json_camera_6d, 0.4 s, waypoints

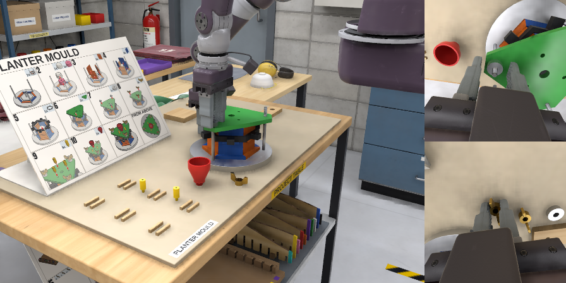R -20 -36 1260, 0 93 38, 54 -32 78, 16. L 2 -52 1021, 0 92 38, 54 -32 78, 41. Base. Camera 467, 0 -93 -38
{"right": {"position": [-0.020, -0.036, 1.260], "rotation": [-0.845, -0.202, 0.496, 0.535, -0.317, 0.783], "gripper": 0.016}, "left": {"position": [0.002, -0.052, 1.021], "rotation": [-0.838, -0.212, 0.502, 0.545, -0.318, 0.776], "gripper": 0.041}, "base": [0.000, 0.000, 0.000]}

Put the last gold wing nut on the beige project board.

{"right": {"position": [-0.019, -0.035, 1.260], "rotation": [-0.841, -0.204, 0.501, 0.541, -0.318, 0.779], "gripper": 0.030}, "left": {"position": [0.002, -0.051, 1.021], "rotation": [-0.841, -0.204, 0.501, 0.541, -0.318, 0.779], "gripper": 0.001}, "base": [0.000, 0.000, 0.000]}
